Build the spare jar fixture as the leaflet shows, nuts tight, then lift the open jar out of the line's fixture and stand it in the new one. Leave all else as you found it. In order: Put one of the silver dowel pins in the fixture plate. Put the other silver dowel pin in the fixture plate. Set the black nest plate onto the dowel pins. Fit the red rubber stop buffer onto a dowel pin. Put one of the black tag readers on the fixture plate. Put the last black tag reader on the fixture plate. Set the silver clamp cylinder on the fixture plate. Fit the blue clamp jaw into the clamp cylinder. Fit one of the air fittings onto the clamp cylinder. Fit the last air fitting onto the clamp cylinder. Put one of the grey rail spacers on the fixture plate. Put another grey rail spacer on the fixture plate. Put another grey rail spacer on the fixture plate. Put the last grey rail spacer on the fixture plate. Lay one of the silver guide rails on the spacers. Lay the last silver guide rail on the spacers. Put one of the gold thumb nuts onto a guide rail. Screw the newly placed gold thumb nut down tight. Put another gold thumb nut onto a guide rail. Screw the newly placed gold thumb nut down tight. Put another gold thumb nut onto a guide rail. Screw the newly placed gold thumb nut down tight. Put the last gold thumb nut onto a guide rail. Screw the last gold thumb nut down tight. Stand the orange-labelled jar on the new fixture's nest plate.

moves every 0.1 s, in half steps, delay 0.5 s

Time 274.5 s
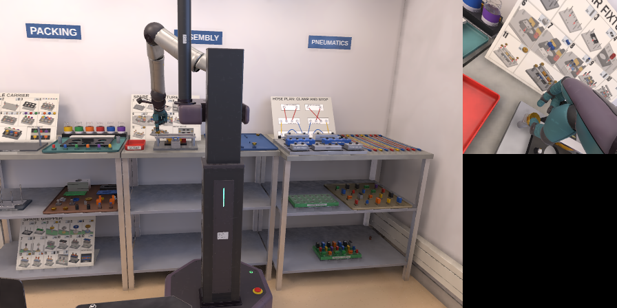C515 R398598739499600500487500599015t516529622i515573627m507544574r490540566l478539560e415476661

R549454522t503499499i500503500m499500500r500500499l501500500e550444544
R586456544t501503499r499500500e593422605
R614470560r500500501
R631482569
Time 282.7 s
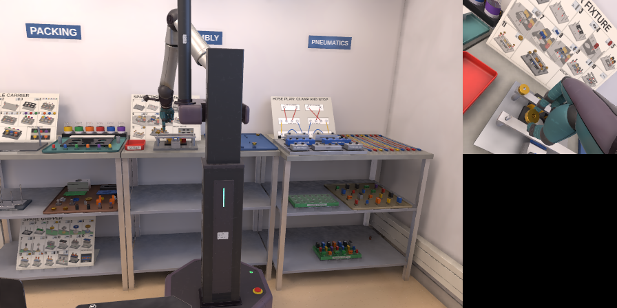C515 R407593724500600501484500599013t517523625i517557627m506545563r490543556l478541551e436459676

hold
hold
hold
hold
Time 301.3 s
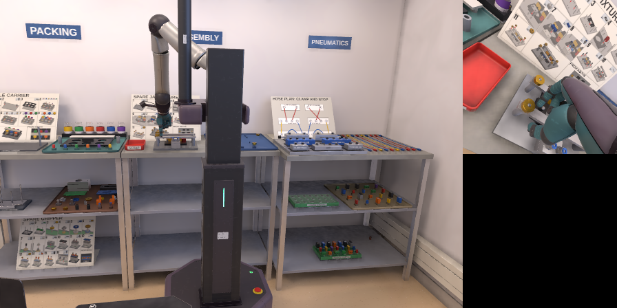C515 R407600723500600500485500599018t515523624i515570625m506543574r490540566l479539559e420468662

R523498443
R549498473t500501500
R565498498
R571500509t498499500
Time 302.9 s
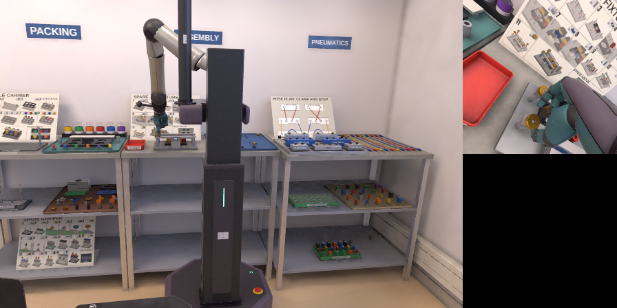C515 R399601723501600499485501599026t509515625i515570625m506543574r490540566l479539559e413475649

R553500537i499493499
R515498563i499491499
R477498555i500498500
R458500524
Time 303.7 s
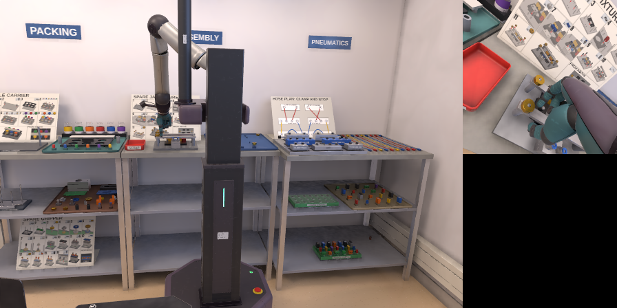C515 R407600723500600500485500599018t515523624i515569625m506543574r490540566l479539559e420469660

R502496432t509508500
R513498453t501502500
Rt498500500
Rt497499500
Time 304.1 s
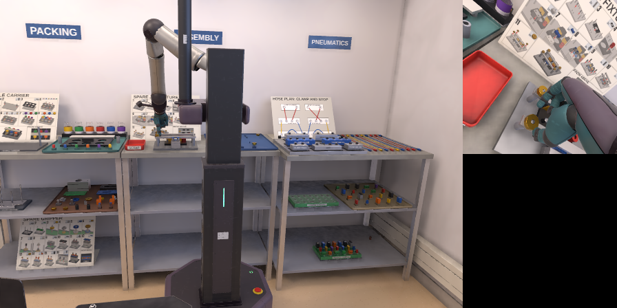C515 R400601723501600499485501599026t505515624i515570625m506543574r490540566l479539559e413475649

hold
hold
R521500511
R539500520
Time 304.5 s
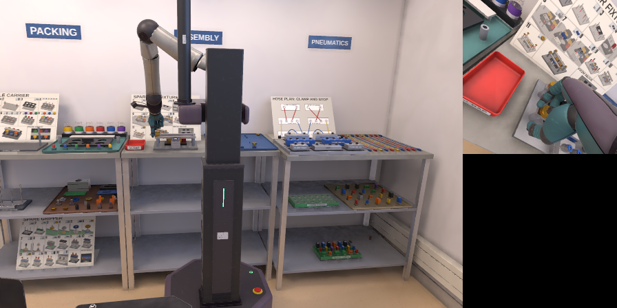C515 R398600714500600500485500599017t517524624i515570625m506543574r490540566l479539559e413474641

R560498519i500501500
R573500515500496500500
R549500522500480498500i497505500
R521502534500460498500i494504500
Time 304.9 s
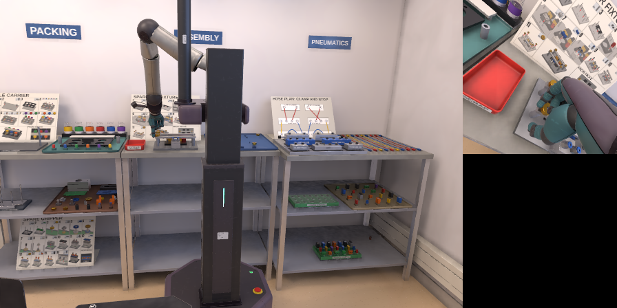C515 R399600714500600500485500599018t515524624i515570625m506543574r490540566l479539559e414474642

R503502531500442498500i493502500
R487502516498434500500t500505500i496502499
R485500504500450502500i499504500
R490500498i500503500
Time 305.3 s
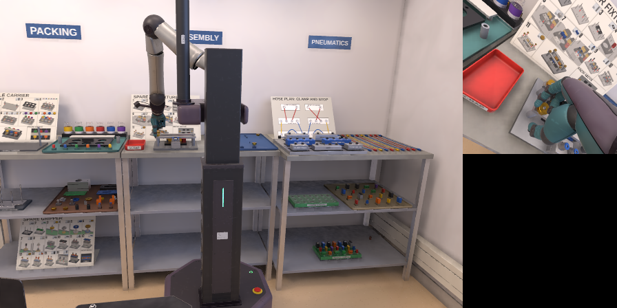C515 R402600715499600500478500598018t515524624i521571626m506543574r490540566l479539559e420467658

Rt500504500
Rt500503499i501495499
Rt501511497i502486498m500500498r500500498l500500499
Rt502520493i503478495m500500497r500500497l500500497
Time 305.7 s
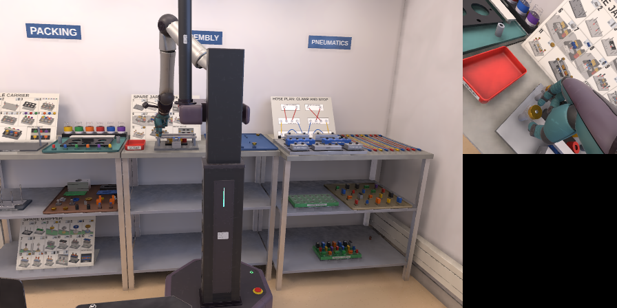C515 R404601720501600500451501587018t515527624i514576625m506543574r490540566l479539559e430465677

Rt503526490i503476493m500500497r500500497l501500497
Ri502482494m500500497r500500497
Rt503526490i503480493m500500497r500500497l501501498
R502498502m500500497r500500497l500500498
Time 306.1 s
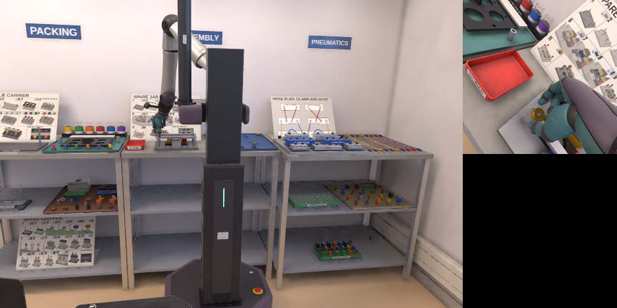C515 R403601720500600500446501584013t515529624i515571625m506543573r490540566l479539559e432464679

Ri502480493m500500497r500500497l500500498
Rm500500497r500500497l500500498
hold
Rm500500497r500501498l500501498
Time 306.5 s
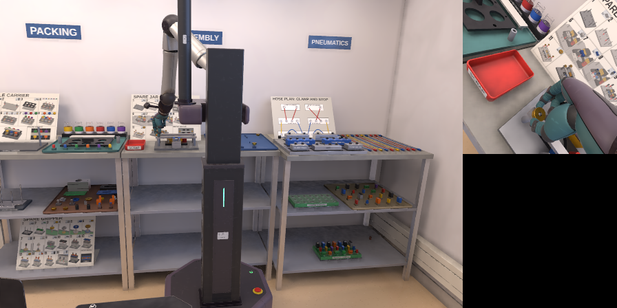C515 R403601719500600499446501584007t515532623i517565624m506543569r490540562l479539556e432465679

R502498502
R502498502502510500500
R502498502502522500500m500501499r499501499l500501499
R502498502502532500500
R502498502500538500500
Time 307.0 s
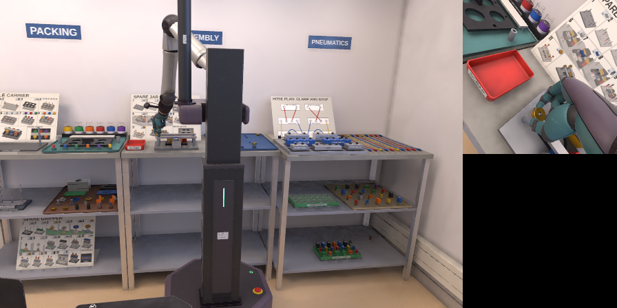C515 R402601719500600499446501584007t515532624i516565624m506543565r490540558l479540553e432465680

R504498503500540500500m500501500r500502499
R504498503500540500500
R504498503502540500500
R506498503502538500500t508526490
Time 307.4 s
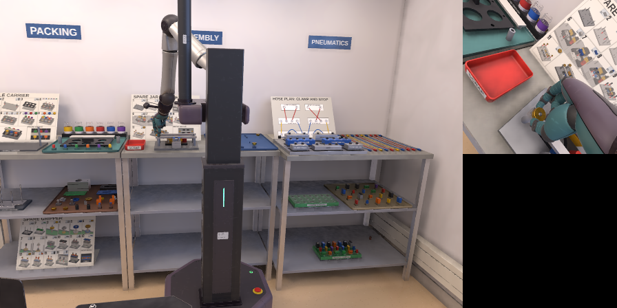C515 R402601719500600500451500587007t514532624i516565624m506544563r490541557l478541551e429465675

R506498503502532500500
R506498503500526500500
R506498503500520500500t510526490
R508500503500516500500
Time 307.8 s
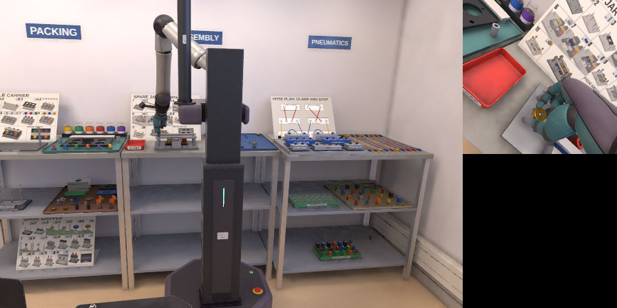C515 R402601719500600499470501595008t511532623i517565624m506545563r490543556l478541551e422467664

R508500503500514498500
R506498501500514500500
R502498498500496500500e504494511
Re513482534
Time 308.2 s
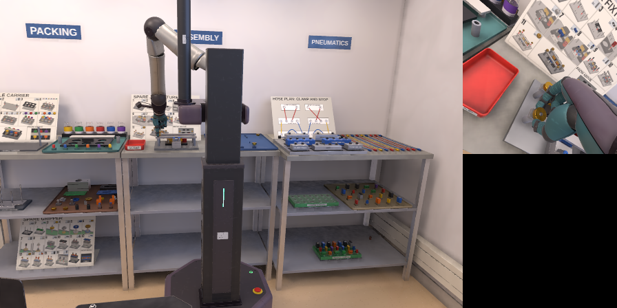C515 R402601719500600499486501599008t511532623i517565624m506545563r490543556l478541551e416472652

hold
hold
Rt501524490i502479492
R510500502502506500500t502533484i505470486
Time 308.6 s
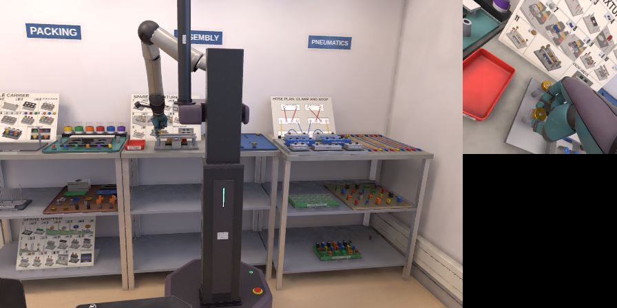C515 R402601719500600499492501600008t512532623i517565624m506545563r490543556l478541551e412476644

R514500502502514500500t502534483i506468485
R520502499500520498500t497523487i506470485
R517500493500524498500t496515491i506472485
R513498492500526500500i505472485e458626352
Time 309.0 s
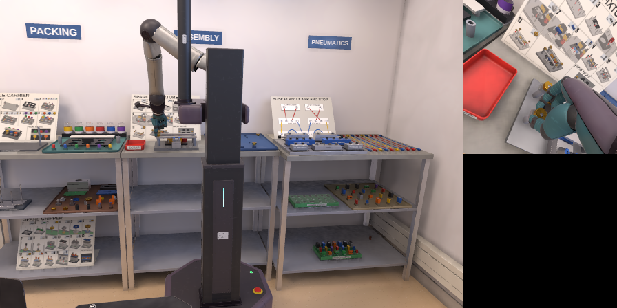C515 R401601719500600499488501599003t520536623i516564624m506545563r490543556l478541551e414473649

R511498492500526500500t495515491i506471485
hold
R511498492i506470484l500501500
Rt495514491i506470484
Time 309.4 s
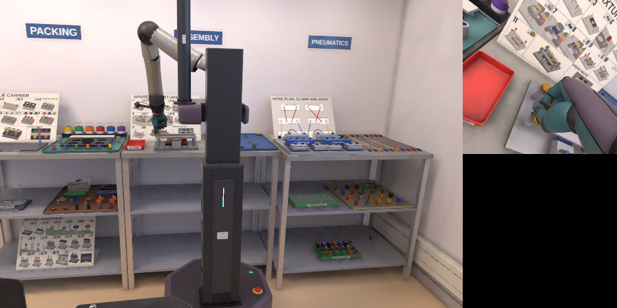C515 R401602721500600500495500600000t525557615i516558622m507545563r490543556l478541551e410481638

Rm500500499
Rt493507496i504477489m500501497r500501498l500501498
R504498499500500500500t493500500i502485495
Rt492492503i500492498m500501497r500501498
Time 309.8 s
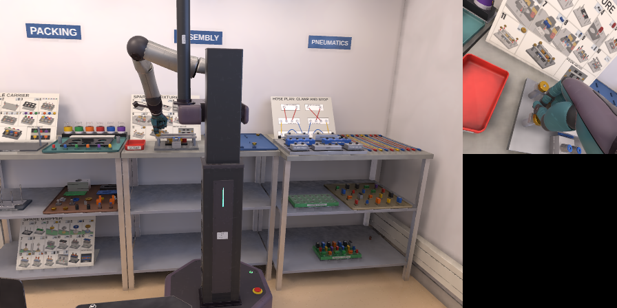C515 R401601721499600501506499600000t526559615i516557623m507545563r490543556l478541551e406495624

Rt491485505i499500501m500501498r499501498l500501498
Rt491484505i498505502m500500501r499500500l500499501
Rm500498505r500499503l501498503
Rt493490504i499502500m500498506r500499504l501498504
